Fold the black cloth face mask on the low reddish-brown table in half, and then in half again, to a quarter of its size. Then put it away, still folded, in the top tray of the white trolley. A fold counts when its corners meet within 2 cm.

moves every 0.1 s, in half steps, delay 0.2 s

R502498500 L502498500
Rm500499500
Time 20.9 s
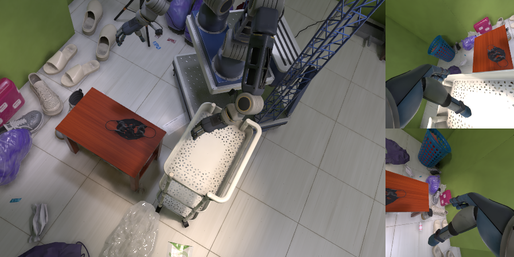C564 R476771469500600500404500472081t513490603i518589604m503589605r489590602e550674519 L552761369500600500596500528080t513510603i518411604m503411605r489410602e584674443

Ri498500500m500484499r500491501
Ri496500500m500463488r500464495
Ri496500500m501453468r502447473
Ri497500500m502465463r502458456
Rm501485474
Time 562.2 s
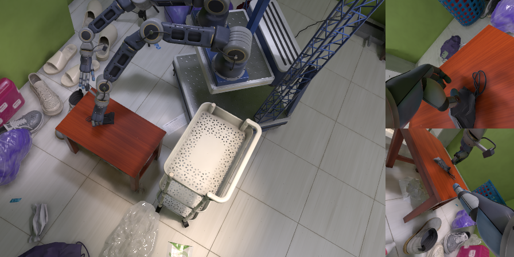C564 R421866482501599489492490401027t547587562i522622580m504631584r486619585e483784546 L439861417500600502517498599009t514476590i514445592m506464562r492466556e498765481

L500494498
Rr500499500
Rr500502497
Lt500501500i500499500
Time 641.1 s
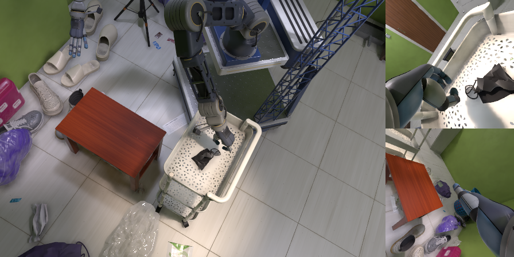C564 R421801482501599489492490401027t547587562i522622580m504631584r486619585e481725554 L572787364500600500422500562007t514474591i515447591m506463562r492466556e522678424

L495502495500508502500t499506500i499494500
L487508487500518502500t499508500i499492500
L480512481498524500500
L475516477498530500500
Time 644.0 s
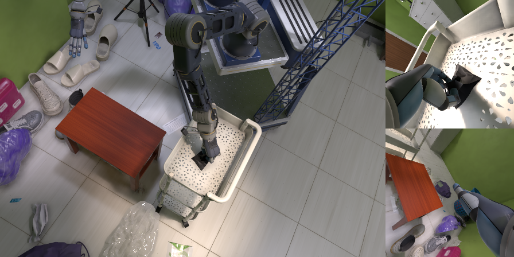C564 R421801482501599489492490401027t547587562i522622580m504631584r485619585e481725554 L560802358500600500451500587003t514474591i515452592m506463562r492466556e523687416

Lt500496499i501505499
Lt500495500i500505499
Li500504499
Lt500495500
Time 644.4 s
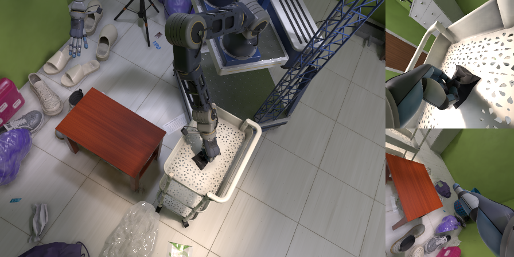C564 R421801482501599489492490401027t547587562i522622580m504631584r485619585e481725554 L560802358500600500451500587000t514470591i516458592m506463562r492466556e523687416

Lt500498498i500502498
Lt501495497i501505496m500500499r500500499
Rr500499500 Lt501493496i502507495m500500497r500500497
Rr500502497
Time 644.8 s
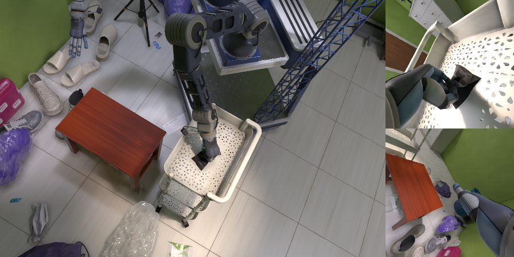C564 R421801482501599489492490401027t547587562i522622580m504631584r485619585e481725554 L560802358500600500451500587000t514470591i516457592m506463562r492466555e523687416

Lt501494497m500500497
Lm500500497r500500498
Lr500500498
Lm500500497r500500498
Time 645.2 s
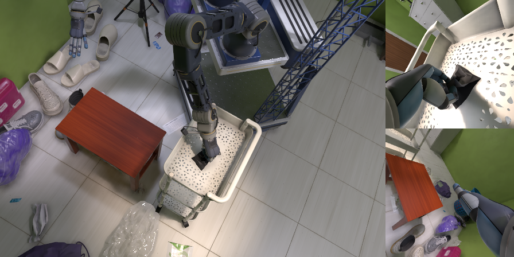C564 R421801482501599489492490401027t547587562i522622580m504631584r486619586e481725554 L560802358500600500451500587000t515469591i516458592m506463558r492466552e523687416

Lr500500498
Lm500500498r500500498
Lm500500498r500499498
L501498502m500500498r500499498
L502496507
L503494511m500499498r500499499
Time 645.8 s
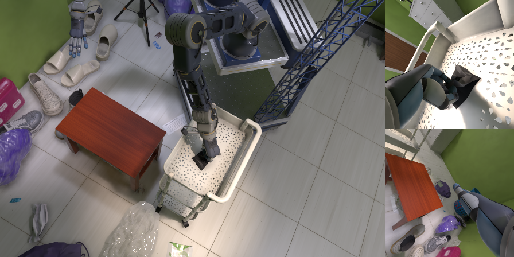C564 R421801482501599489492490401027t547587562i522622580m504631584r486619585e481725554 L560802358500600500451500587000t515469591i516458592m506463554r492466548e523687416

L505494514500502500500
L504496515r500499499
L502498517r500499499
L502502517
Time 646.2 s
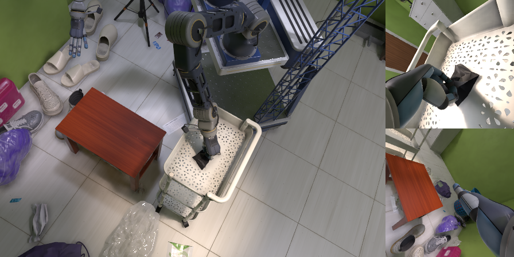C564 R421801482501599489492490401027t547587562i522622580m504631584r486619585e481725554 L560801361500600500452500588000t515469591i516458592m506462552r492465547e523685417

L501506515
L501506513
L502504511
Le492508506
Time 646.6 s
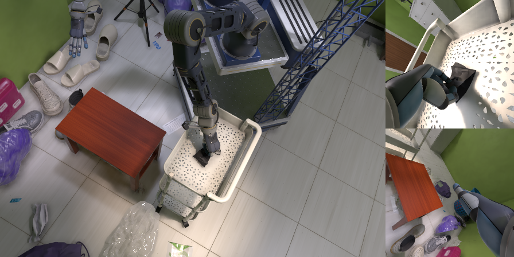C564 R421801482501599489492490401027t547587562i522622580m504631584r486619585e481725554 L560802364500600500452500588000t515469591i516458592m506462552r492464547e522686418

hold
hold
hold
Rr500499500
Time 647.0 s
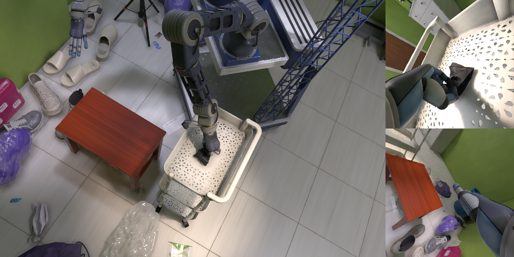C564 R421801482501599489492490401027t547587562i522622580m504631584r486619585e481725554 L561802365500600500452500588000t515469591i516458592m506462552r492464547e521687419

Rr500502497
hold
hold
hold
hold
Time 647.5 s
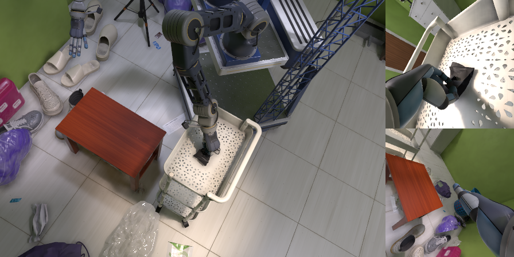C564 R421801482501599489492490401027t547587562i522622580m504631584r486619586e481725554 L560802365500600500452500588000t515469591i516458592m506462552r492464547e521687419

hold
hold
hold
hold
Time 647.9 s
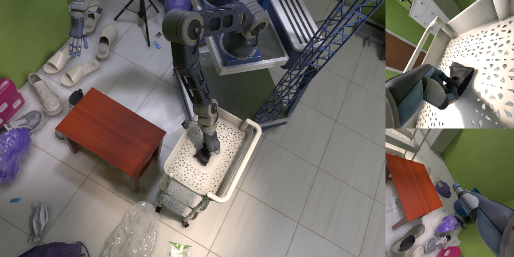C564 R421801482501599489492490401027t547587562i522622580m504631584r486619585e481725554 L560802364500600500452500588000t515469590i516458592m506462552r492464547e521687419

hold
hold
hold
hold
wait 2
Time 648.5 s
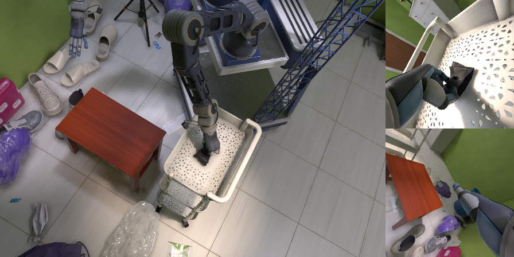C564 R421801482501599489492490401027t547587562i522622580m504631584r486619585e481725554 L560802365500600500452500588000t515469590i516458592m506462552r492464547e521687419

hold
hold
hold
hold
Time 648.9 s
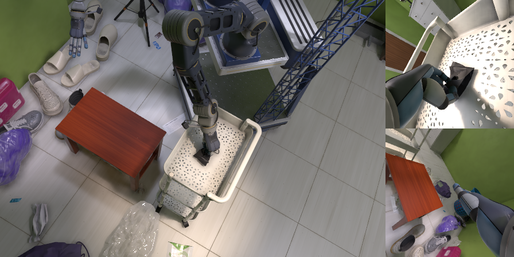C564 R421801482501599489492490401027t547587562i522622580m504631584r486619585e481725554 L560802365500600500452500588000t515469590i516458592m506462552r492464547e521687419

hold
hold
Rr500499500
Rr499502497
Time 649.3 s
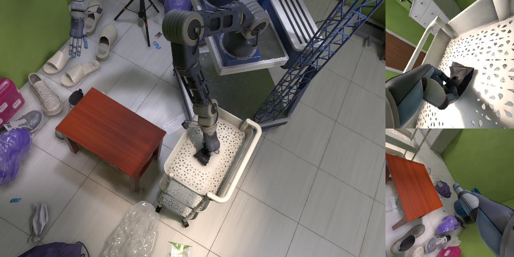C564 R421801482501599489492490401027t547587562i522622580m504631584r486619585e481725554 L560802364500600500452500588000t515469590i516457592m506462552r492464547e521687419

hold
hold
hold
Rr500503496
hold
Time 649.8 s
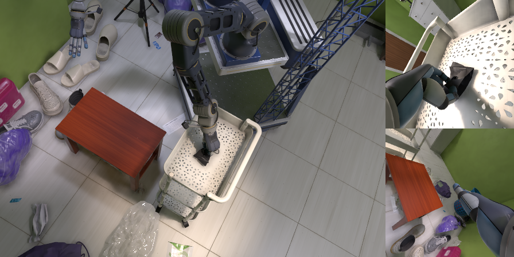C564 R421801482501599489492490401027t547587562i522622580m504631584r485619586e481725554 L560802365500600500452500588000t515469590i516458592m506462552r492464547e521687419

hold
hold
hold
hold
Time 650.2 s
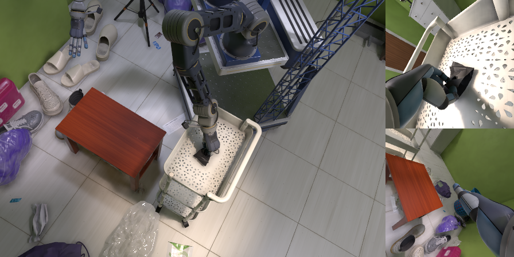C564 R421801482501599489492490401027t547587562i522622580m504631584r485619585e481725554 L560802364500600500452500588000t515469590i516458592m506462552r492464547e521687419

hold
hold
hold
hold
Rr500499500
Rr500502497
Rr500503496
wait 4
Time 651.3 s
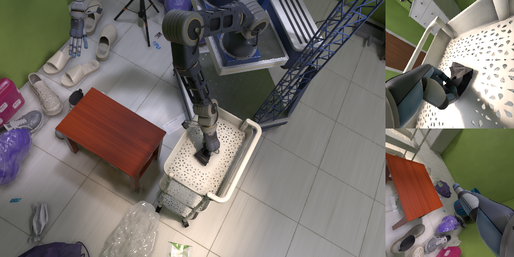C564 R421801482501599489492490401027t547587562i522622580m504631584r486619585e481725554 L560802364500600500452500588000t515469590i516458592m506462552r492464547e521687419

hold
hold
hold
hold
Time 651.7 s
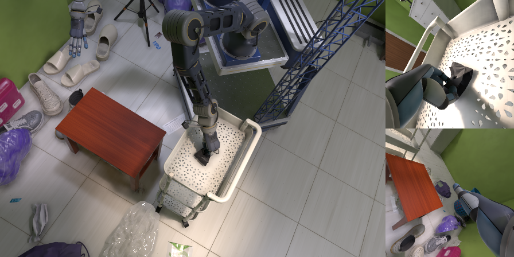C564 R421801482501599489492490401027t547587562i522622580m504631584r486619585e481725554 L560802364500600500452500588000t515469590i516458592m506462552r492464547e521687419

hold
hold
hold
Rr500499500
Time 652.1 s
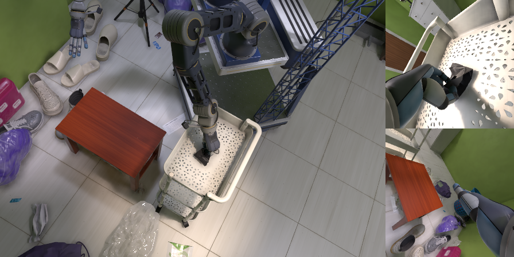C564 R421801482501599489492490401027t547587562i522622580m504631584r486619585e481725554 L560802364500600500452500588000t515469591i516458592m506462552r492464547e521687419

Rr500502497
hold
hold
hold
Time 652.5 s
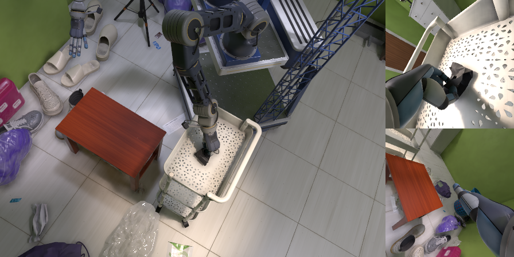C564 R421801482501599489492490401027t547587562i522622580m504631584r486618587e481725554 L560802364500600500452500588000t515469591i516458592m506462552r492464547e521687419

hold
hold
hold
hold
hold
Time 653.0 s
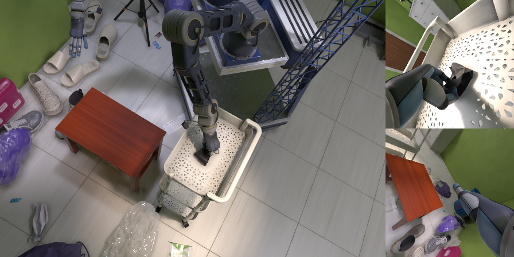C564 R421801482501599489492490401027t547587562i522622580m504631584r486619586e481725554 L560802364500600500452500588000t514470591i516458592m506462552r492464547e521687419

hold
hold
hold
hold
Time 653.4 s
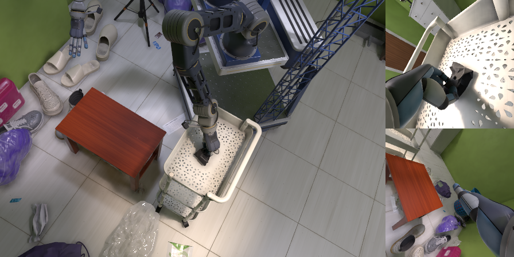C564 R421801482501599489492490401027t547587562i522622580m504631584r486619585e481725554 L560802365500600500452500588000t514470591i516458592m506462552r492464547e521687419

hold
L501500502498500500500
L501502504496500499500
L501504504497500497500
L501506504497500497500
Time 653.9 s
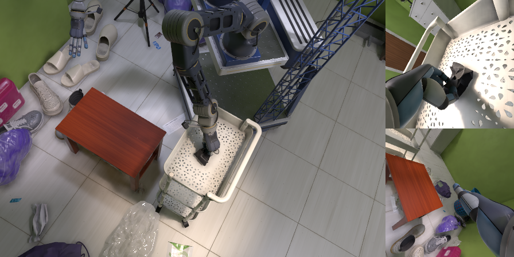C564 R421801482501599489492490401027t547587562i522622580m504631584r486619585e481725554 L560803365500600499452501588000t514470591i516458591m506462552r492464547e520688420

L499506504495500497500
L499504506495498497500
L501504506496498499500
L501502504496500499500
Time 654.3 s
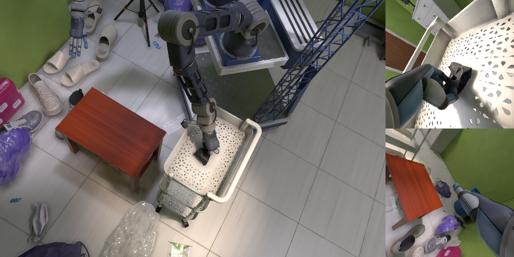C564 R421801482501599489492490401027t547587562i522622580m504631584r486619585e481725554 L560804366503600496452505587000t514470591i516458591m506462552r492464547e516692423

hold
Rr500499500 L502500500
Rr499502497
hold
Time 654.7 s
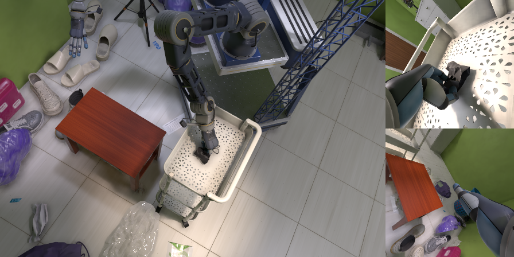C564 R421801482501599489492490401027t547587562i522622580m504631584r486619586e481725554 L560805366503600494451507587000t514470591i516458591m506462552r492464547e514694424

hold
Rr500503496
Rr500503496
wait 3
Lt501496498i501502498m500500502r500500501
Lt500501499i499495499m500501506r500501504
Lt500506500i498488500m500503507r500502508
Lt500508501i498488501m499501507
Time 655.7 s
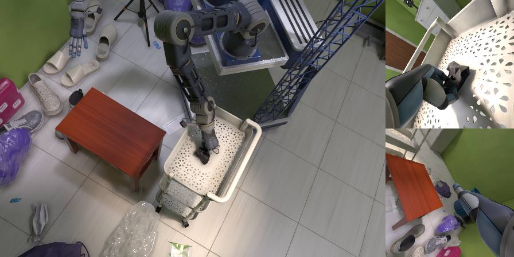C564 R421801482501599489492490401027t547587562i522622580m504631584r485619585e481725554 L560805366503600494451507587000t514469591i517457591m506462553r492464547e514694424

Lt500506501m499501503
Rr500499500 Lm500499503r500500502
Rr500502497 Li500499500
Rr500503496
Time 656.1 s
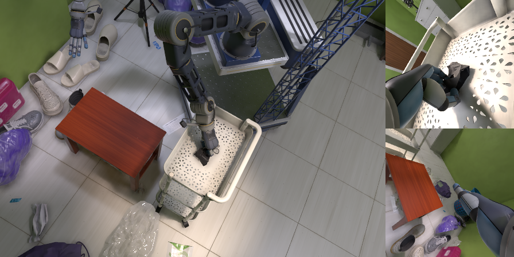C564 R421801482501599489492490401027t547587562i522622580m504631584r485619585e481725554 L560805366503600494451507587009t514476591i515445592m505464561r492466555e514694424

hold
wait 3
L502494500
L501490502
L500484502
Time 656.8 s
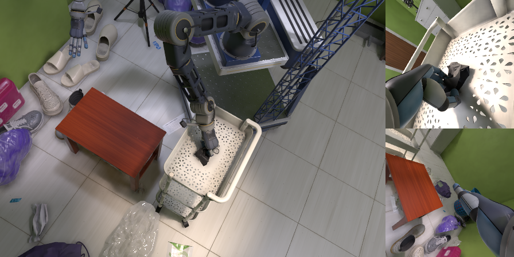C564 R421801482501599489492490401027t547587562i522622580m504631584r486619585e481725554 L560805366503600494451507587010t514477591i515445592m506463562r492466555e515693424

L500482502
L501480502
L501480502
L505478503502496500500
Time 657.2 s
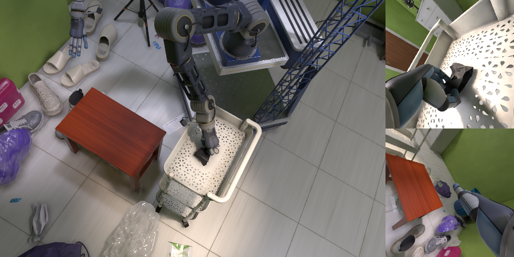C564 R421801482501599489492490401027t547587562i522622580m504631584r486619585e481725554 L560801366503600494451507587010t514477591i515445592m506463562r492466555e515690426

Rr500499500 L510474502502490500500
Rr500502497 L520470501503480503500
L528466503505472505500
L533464502505470503500
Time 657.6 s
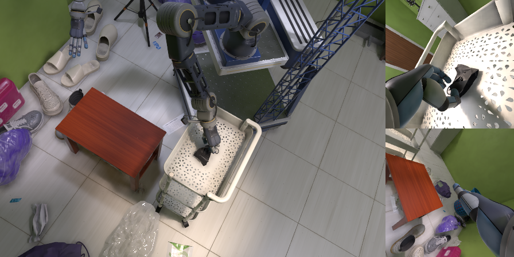C564 R421801482501599489492490401027t547587562i522622580m504631584r486618587e481725554 L562796367503600495447506584010t514477591i515445592m506463562r492466555e517684427

L533466502505470503500
L529472501503474503500
L522478501501480502500
L512486501501490502500
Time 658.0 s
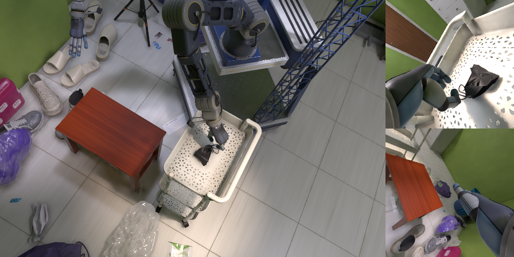C564 R421801482501599489492490401027t547587562i522622580m504631584r486619586e481725554 L568789367501600499429501570010t514477591i515445592m506463562r492466555e521678426

hold
hold
hold
L502500500500490498500
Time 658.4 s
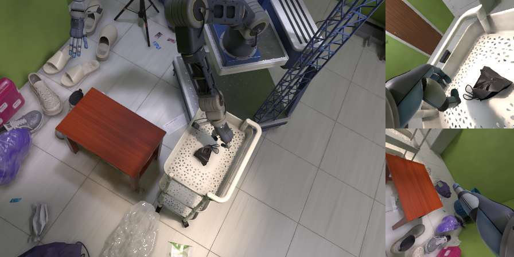C564 R421801482501599489492490401027t547587562i522622580m504631584r486619585e481725554 L570787367499600500424500566010t514477591i515445592m506463562r492466555e522676426

L505500503500480498500
L505498503500472500500
L505498503500466502500
L507500504500464500500
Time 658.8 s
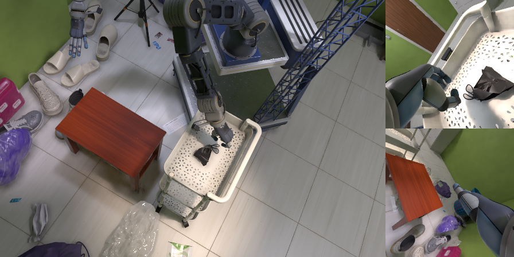C564 R421801482501599489492490401027t547587562i522622580m504631584r486619585e481725554 L571787368500600500418500558010t514477591i515445592m506463562r492466555e519679428

L507498504500464500500
L507498504500464500500
L507500504500464500500
L507500504500466500500
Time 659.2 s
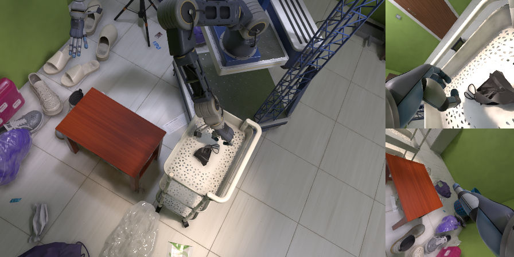C564 R421801482501599489492490401027t547587562i522622580m504631584r486619585e481725554 L572787369500600500406500533010t514477591i515445592m506463562r492466555e515685429

L507500504500466500500
L507498504500464498500
L507498506500464500500
L507498504500464500500
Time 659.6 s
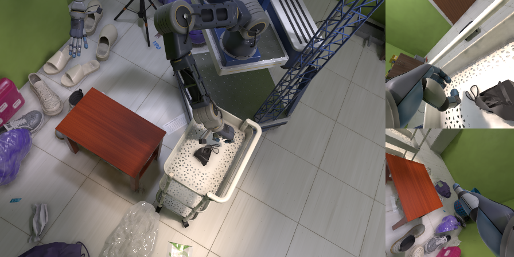C564 R421801482501599489492490401027t547587562i522622580m504631584r486619585e481725554 L573787369500600500400500507010t514477591i515445592m506463562r492466555e513691428

Rr500499500 L507500504500464500500
Rr500502497 L507500504500464500500
L507498504500464500500
Rr499504495 L507498504500464500500
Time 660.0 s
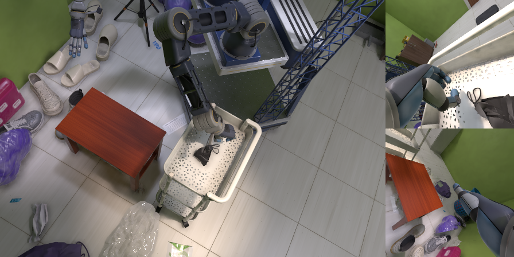C564 R421801482501599489492490401027t547587562i522622580m504631584r486618587e481725554 L575787370500600500402500479010t514477591i515445592m506463562r492466555e514695424

L509500504500466500500
L507500504500472500500
L505498503500480500500
L502498500500490500500
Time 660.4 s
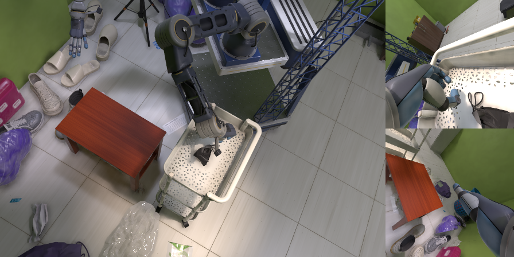C564 R421801482501599489492490401027t547587562i522622580m504631584r485619585e481725554 L576787371501600500411501454010t514477591i515445592m506463562r492466555e516698420

hold
hold
L500502498500510502500t500499499i500501499
L501506496500520502500t500496499i500503499m500500499r500500499
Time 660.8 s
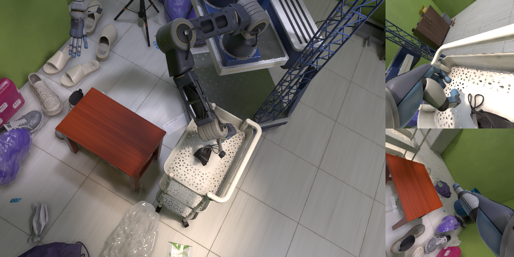C564 R421801482501599489492490401027t547587562i522622580m504631584r485619585e481725554 L576787371501600500415501448010t514477591i515445592m506463562r492466555e517698419

L499508494501528502500t500499500i500501500m499500500r500501500
L498510491501536504500t500498499i500502499
L498512491499538504500t501496498i501504498m500500497r500500498
L498512491499538504500
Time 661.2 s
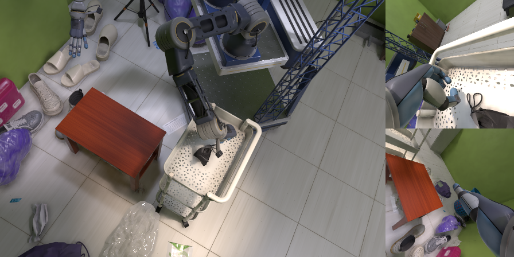C564 R421801482501599489492490401027t547587562i522622580m504631584r485619585e481725554 L576789370499600501407500463007t514475590i515446591m505463562r492466555e516697420

Rr500499500 L498512491499538504500r500500497
Rr500502497 L500512492499536504500t499502502i499498502m500500502r500500502
Rr500503496 L498512491499536504500t499503502
L500512492499538504500
